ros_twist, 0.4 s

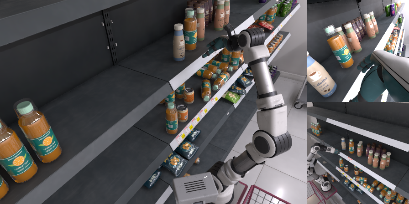R 471 -275 469, 77 21 -60, 26 -97 0, 86, tips 15 -4 125, 21 97 126, 4 97 125, -13 98 121. Camera 44 597 916, 54 -59 -60, -78 -62 -9

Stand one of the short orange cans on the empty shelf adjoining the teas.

twist: {linear: {x: -0.036, y: -0.003, z: -0.225}, angular: {x: -0.06, y: 0.16, z: -0.03}}
gripper: {position: 0.086}
thumb: {thumb_x: 0.000, thumb_y: 0.000, thumb_z: 0.000}
index: {index_x: 0.000, index_y: 0.000, index_z: 0.000}
middle: {middle_x: 0.000, middle_y: 0.000, middle_z: 0.000}
ring: {ring_x: 0.000, ring_y: 0.000, ring_z: 0.000}
